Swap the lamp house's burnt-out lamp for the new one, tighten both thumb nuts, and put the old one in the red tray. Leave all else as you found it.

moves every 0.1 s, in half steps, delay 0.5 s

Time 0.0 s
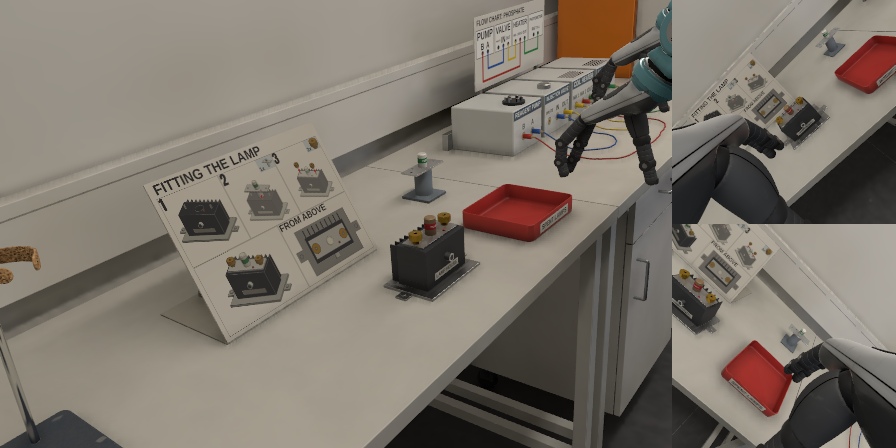C522 R626579557500600500423500564096t515488623i521606624m504606625e687543601 L590584482500600500577500436096t515512623i521394624m504394625e638563406

hold
B500502500
B501507500
B502514500
B503522500
B504528500
B504535500
B505541500
B506546499
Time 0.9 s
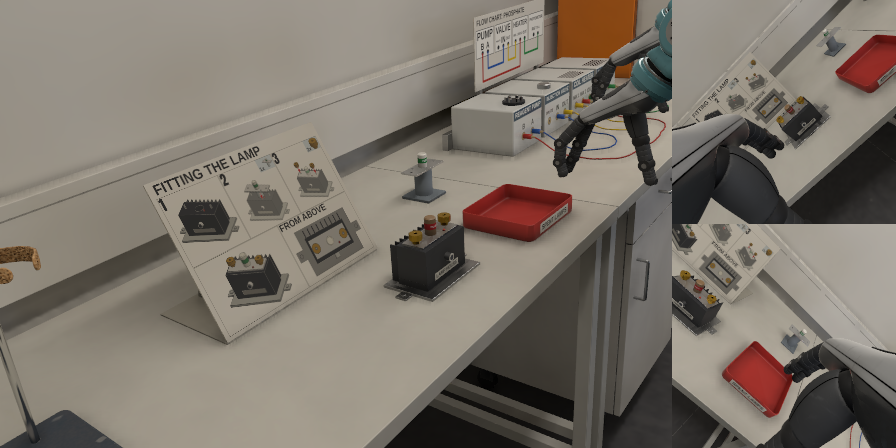C522 R624579556500600500423500564096t515488623i521606624m504606625e686543600 L589583481500600500577500436096t515512623i521394624m504394625e637563406

B507551499
B507555500
B508559500
B508563500
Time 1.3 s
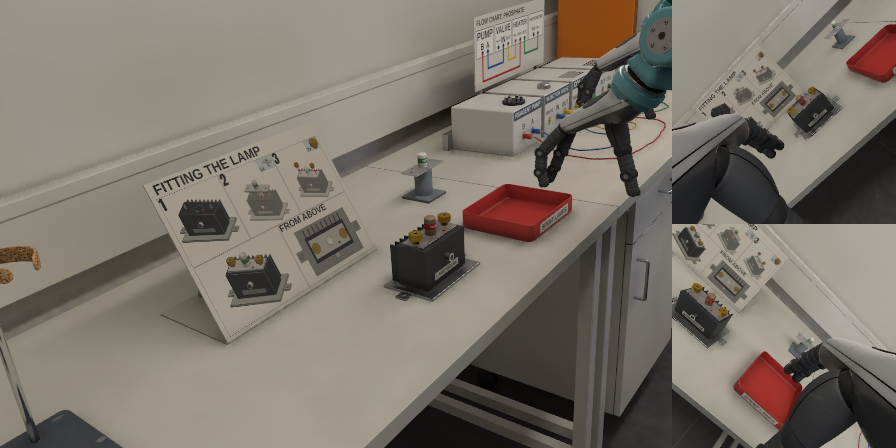C522 R614579547500600500423500564096t515488623i521606624m504606625e677543591 L579583472500600500577500436096t515512623i521394624m504394625e628563397

B508566499
B509568499
B509569500
B509569500
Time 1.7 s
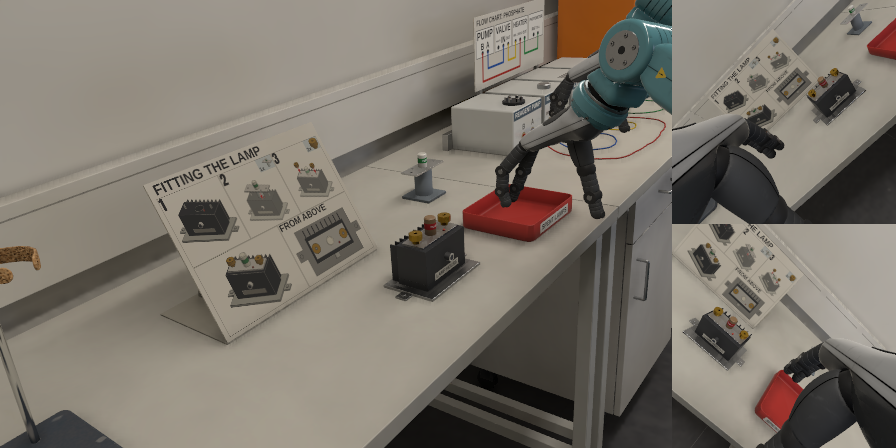C522 R597579531500600500423500564096t515488623i521606624m504606625e660543576 L561583456500600500577500436096t515512623i521394624m504394625e611563382

B509569499
B509568499
B509567500
B508565500
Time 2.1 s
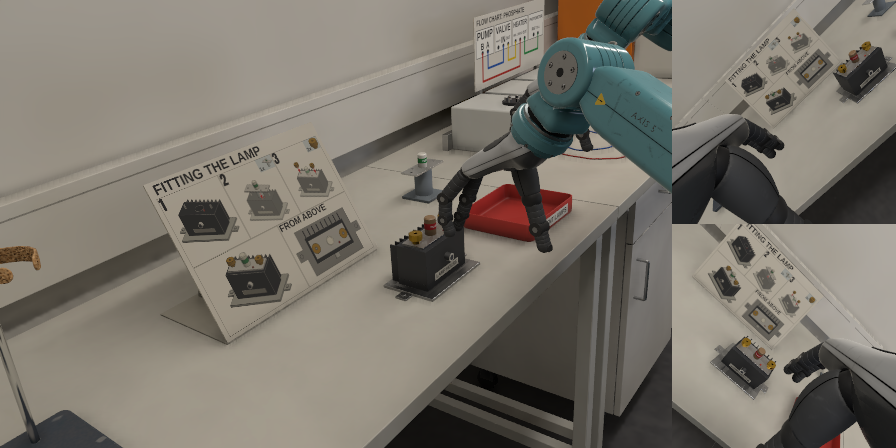C522 R575579510500600500423500564096t515488623i521606624m504606625e639543556 L539583435500600500577500436096t515512623i521394624m504394625e590563362

B508562500
B508558500
B507554500
B506549499
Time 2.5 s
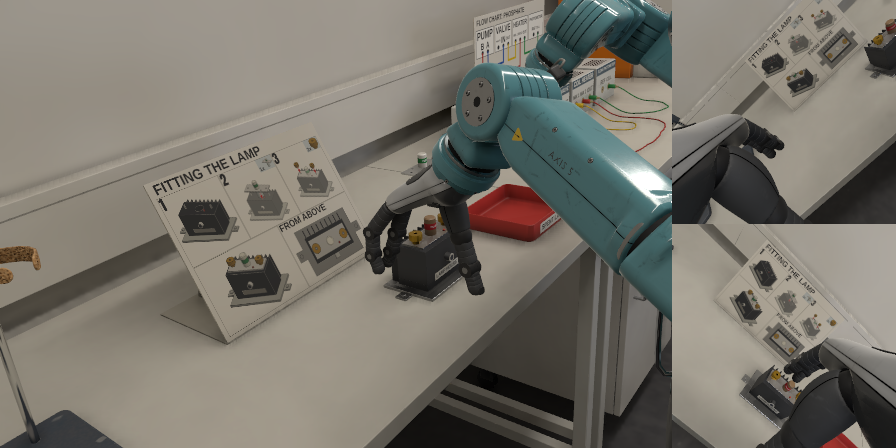C522 R552579489500600500423500564096t515488623i521606624m504606625e616543535 L516584414500600500577500436096t515512623i521394624m504394625e566563341

B505544499
B505538500
B504532500
B503525500
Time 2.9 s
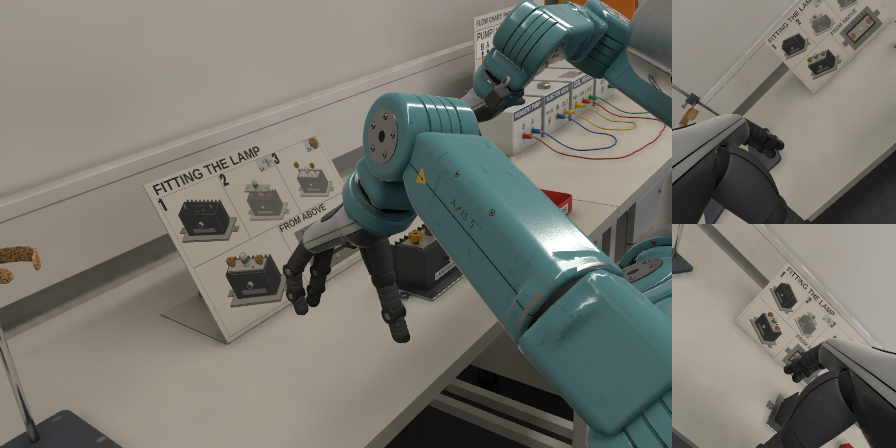C522 R532579470500600500423500564096t515488623i521606624m504606625e595542516 L496584396500600500577500436096t515512623i521394624m504394625e546563322

B503518500
B502512500
hold
hold
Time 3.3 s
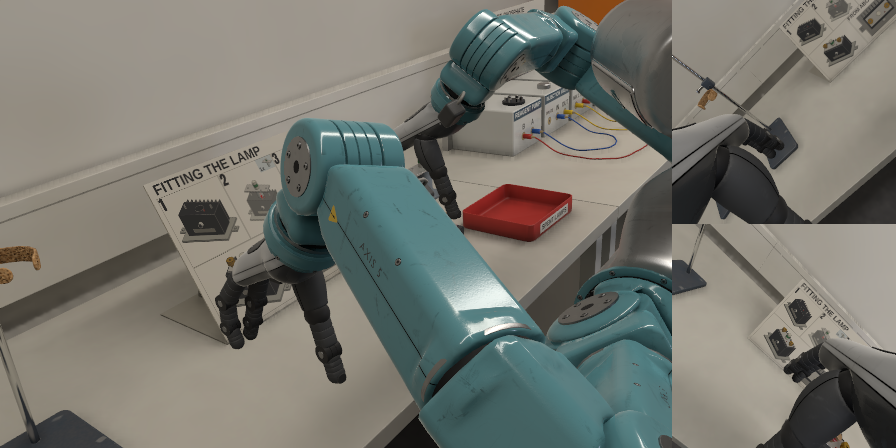C522 R518579457500600500423500564096t515488623i521606624m504606625e581542502 L482584383500600500577500436096t515512623i521394624m504394625e531563308

hold
hold
hold
hold
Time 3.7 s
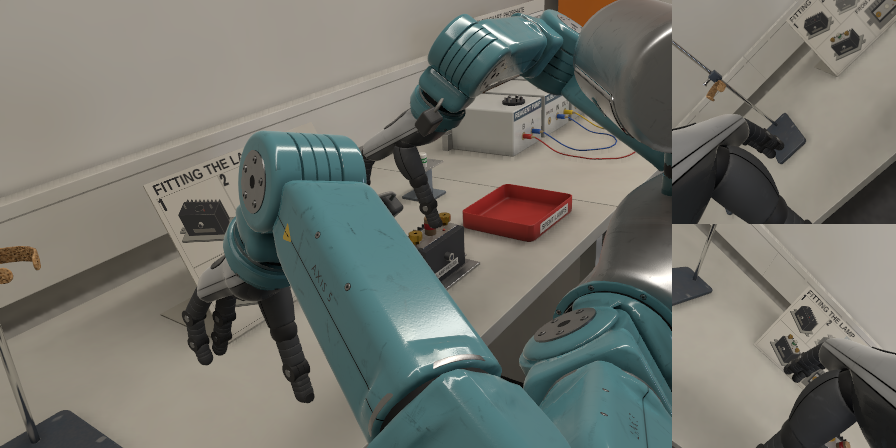C522 R512579453500600500423500564096t515488623i521606624m504606625e574542496 L476584378500600500577500436096t515512623i521394624m504394625e524563302

hold
hold
hold
Ri501500500m501500500
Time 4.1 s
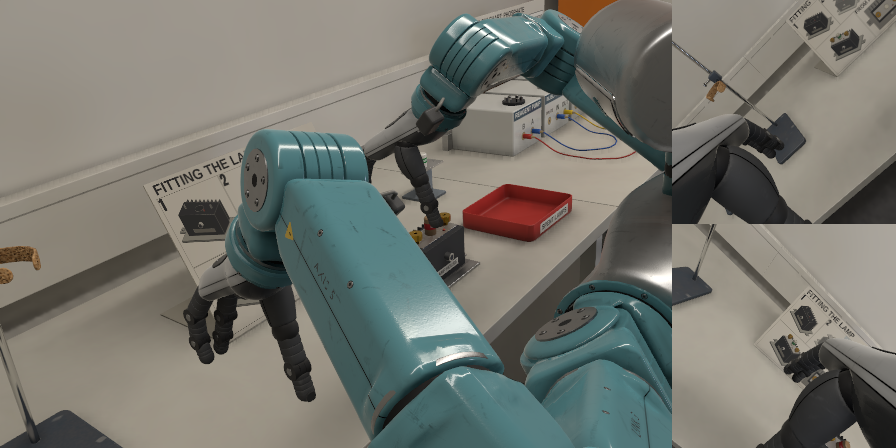C522 R513579453500600500423500564096t515488623i521606624m504606625e574542496 L477584378500600500577500436096t515512623i521394624m504394625e524563302

Ri502500500
Ri502500500m502500500
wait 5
R500502498498500500500
R501504494492502499500
R502508488484504500500e503502506
R503510480476506499500e505500507
R504512470468510498500e505502511
R505514462458514497500e504506515
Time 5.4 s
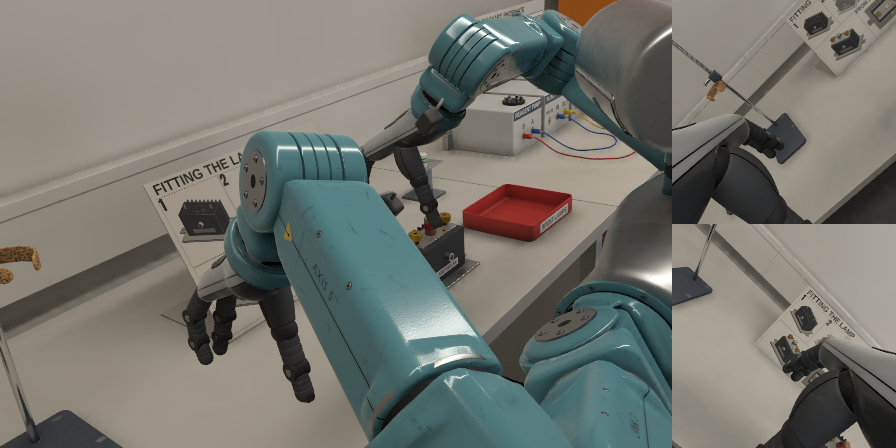C522 R513579453500600500423500564096t515488623i523605624m506606625e574543496 L477584378500600500577500436096t515512623i521394624m504394625e524563302

R506512454448518493500e508508519
R509508449439524490500e507510521
R509498443431530487500e509510523
R510486439424536482500e513510526
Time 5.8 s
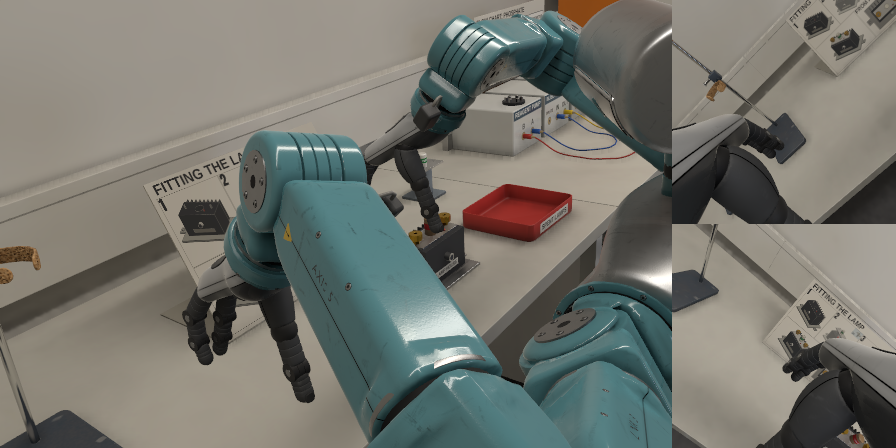C522 R513581450500599489425508566096t515488623i523606624m506606625e574543497 L477584378500600500577500436096t515512623i521394624m504394625e524563302

R510472439416542475500e513514528
R505458442410550466500e514518532
R498440451403556457500e518518535
R488426464400560449500e518518533
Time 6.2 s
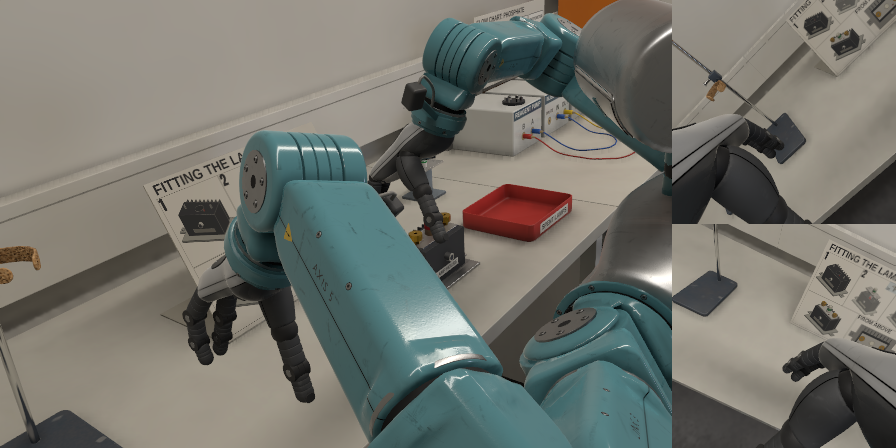C522 R514583439501589454436536567096t515488623i523606624m506606625e576544500 L477584378500600500577500436096t515512623i521394624m504394625e524563302

R478414483395564438500e518522535
R465408508390566428500e520526537
R453408534385566419500e522524535
R442416561380564410500e524526535
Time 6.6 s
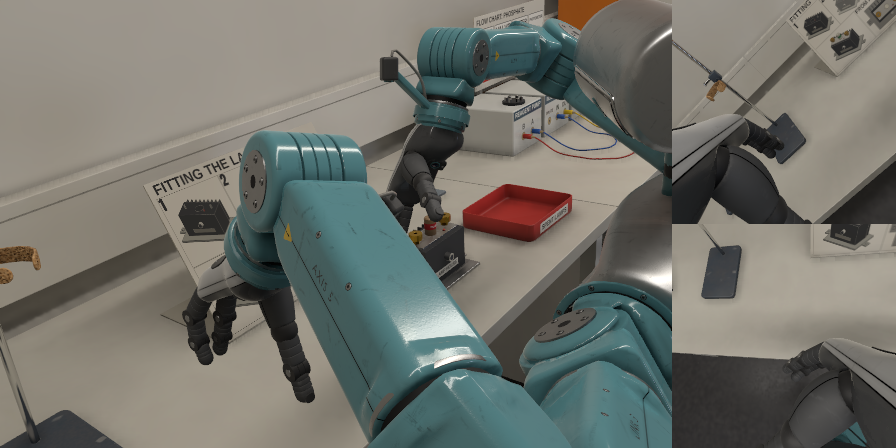C522 R516576424491547412466581547096t515488623i523606624m506606625e578547506 L477584378500600500577500436096t515512623i521394624m504394625e524563302

R432430588377562404500
R429452614374560399500
R428478634368558398500
R432504651365558402500
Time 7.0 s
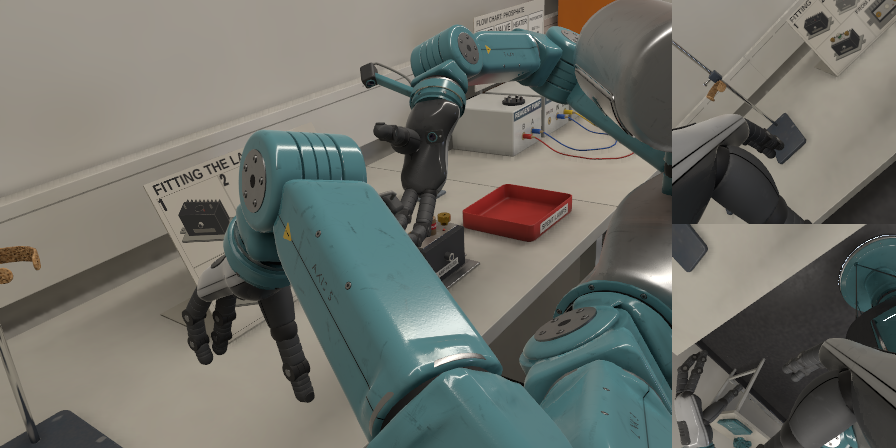C522 R510556420453487413515596477096t515488623i523606624m506606625e582551513 L477583378500600500577500436096t515512623i521394624m504394625e524563302

R443530662367560408500
R458552668369562417500
R477570668378566428500e533516522
R497580663393570438500
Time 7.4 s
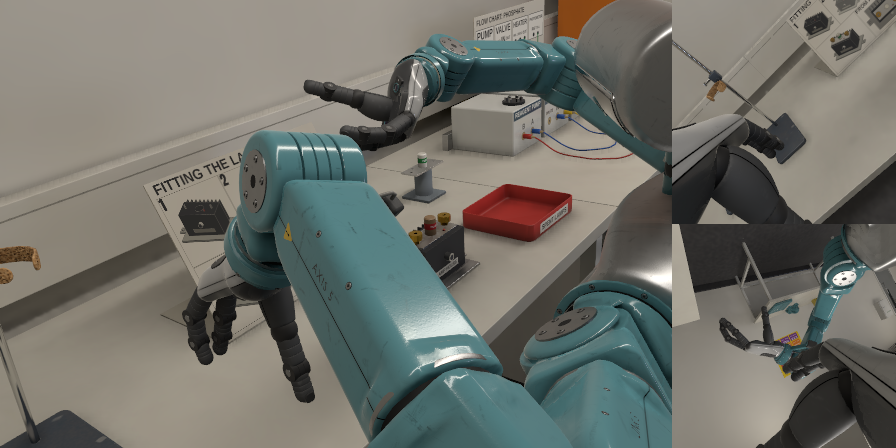C522 R494541439407483467530517406096t515488623i523606624m506606625e587556520 L477584378500600500577500436096t515512623i521394624m504394625e524563302

R519582654412574446500
R540584642431574453500e534504514
R560580633449570459500e541498513
R575574620463566461500e537498511
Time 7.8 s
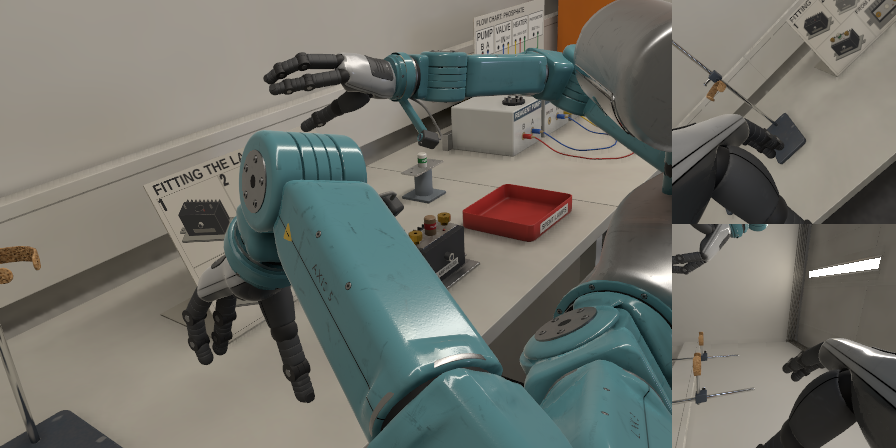C522 R482548474407538501469427438096t515488623i523606624m506606625e594560526 L477584378500600500577500436096t515512623i521394624m504394625e524563302

R585568606473562462500e537496509
R591564590477558463500
R595554575480554465500
R597548561482548467500
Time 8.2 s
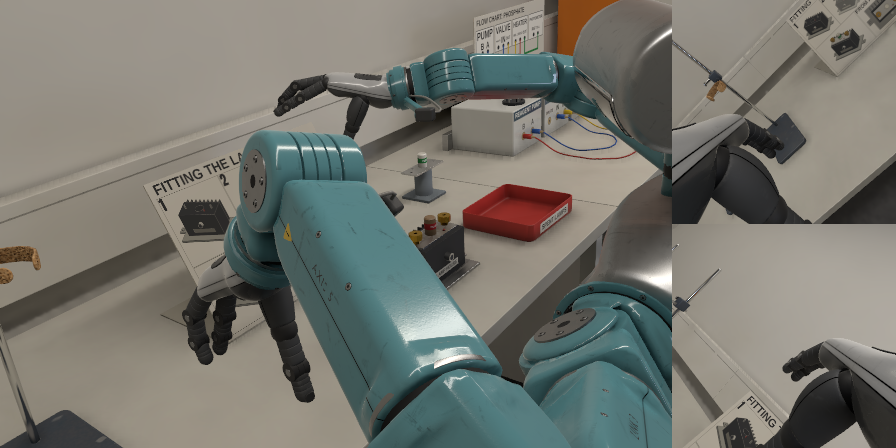C522 R486567508433574504428434520096t515488623i523606624m506606625e602563530 L477583378500600500577500436096t515512623i521394624m504394625e524563302

R593542548484542470500
R586536537487538472500
R579528528489534474500
R568520521491528477500
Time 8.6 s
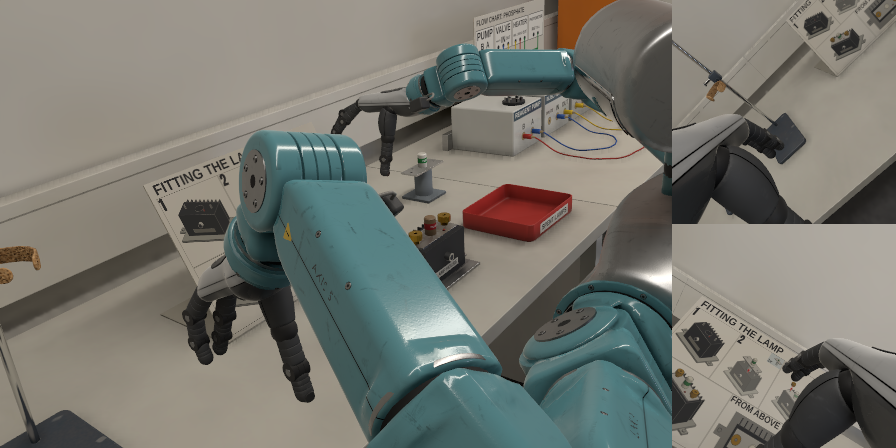C522 R505583531459591509434464566096t515488623i523606624m506606625e610563532 L477584378500600500577500436096t515512623i521394624m504394625e524563302

R559516516492522481500
R545512512494518485500
R533508508495514489500
R520504505497508492500
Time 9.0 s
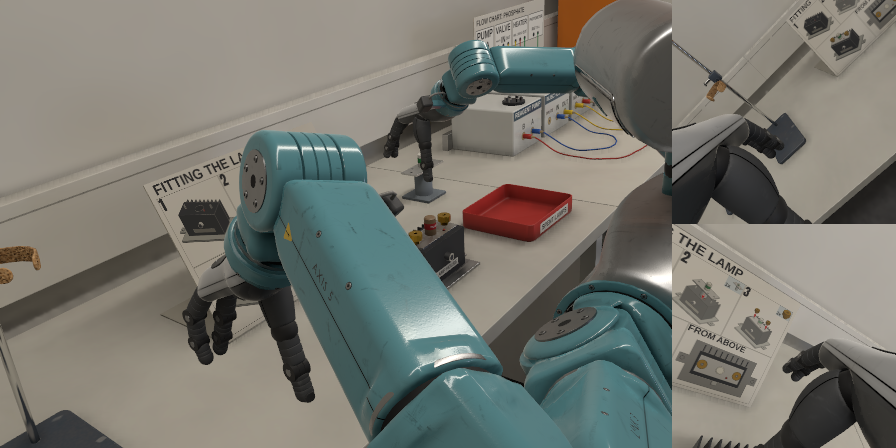C522 R526593542482598506454487588096t515488623i523606624m506606625e616563534 L477584378500600500577500436096t515512623i521394624m504394625e524563302

R510502501
hold
hold
R498502500i500498501 L498500502
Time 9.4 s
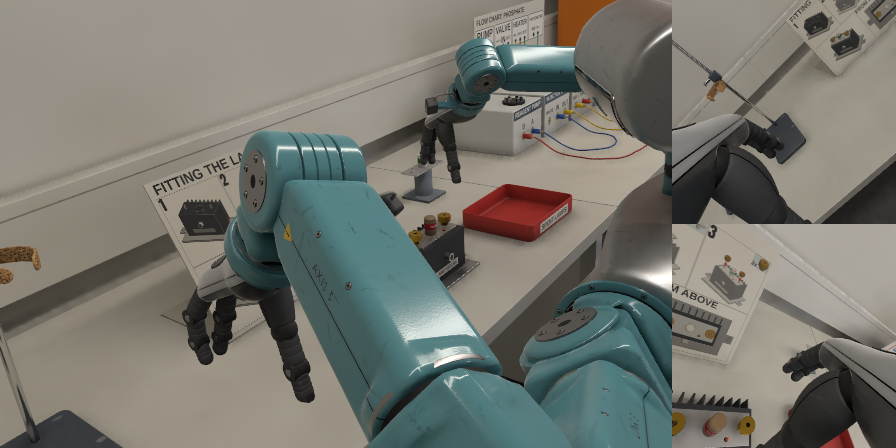C522 R539597545497600501470498595096t515488623i523606624m506606625e619564534 L477584378500600500577500436096t515512623i521394624m504394625e524563302

R496510503t500506501i500491501m500494500 L489504509
R491524507t500511501i500486501m500488500 L477510519
R487540510t500512501i500488500m500488500 L457518537
R484550512t500513500i501490500m500488500 L439526553
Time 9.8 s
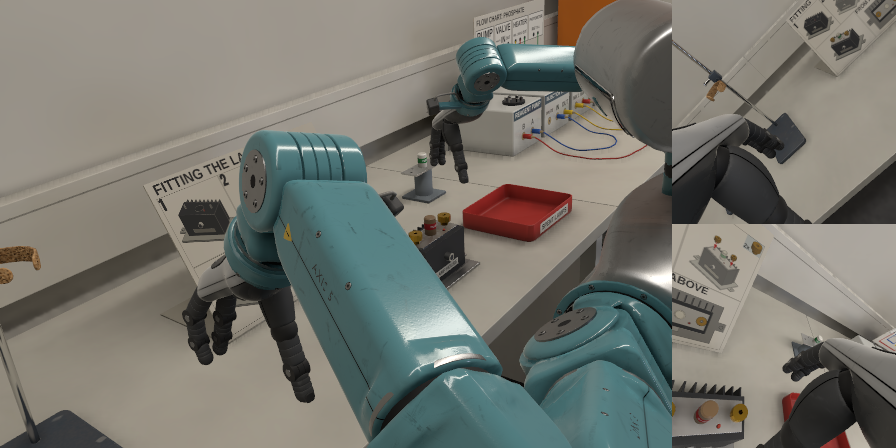C522 R542598545500600500473501596096t515488623i523606624m506606625e620564534 L477584378500600500577500436096t515512623i521394624m504394625e524563302

R484548514t500512500i501489500m500488500e492514503 L430528560
R484540512t500512500i500489500m500488500e492510501 L432528556
R491528507t500512500i500489500m500488500 L450522542
R497522506t500511500i500490500m500488500 L466514528
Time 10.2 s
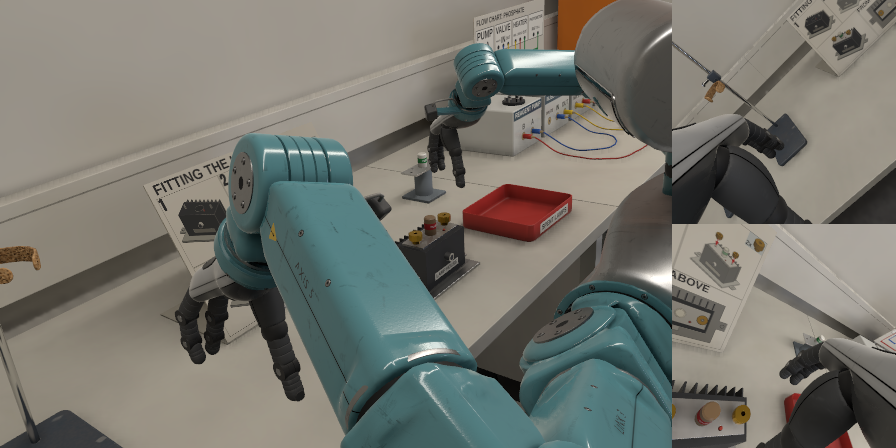C522 R541601546500600500473500596084t515496624i523593626m506597625e619565534 L473585381500600500577500436096t515512623i521394624m504394625e521563303

Rt500509500i500494500m500495500 L484504516
Rt500502500i500496500m500495500 L495500505
Rt500503500
Rt500503499i500497499m500497499
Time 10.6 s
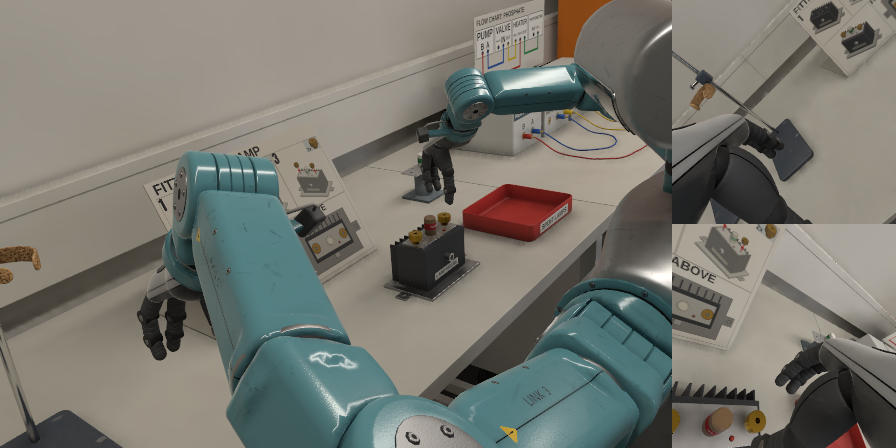C522 R538611549501600500473501596055t515511624i524580626m506582625e617568535 L459591393501600500577499436096t515512623i521394624m504394625e506562312

Rt500501500i500500499m500499500
Rt500501500i500501500e500500500 Le504500501
R500498500 L500498500
Re498510502 Le502510502
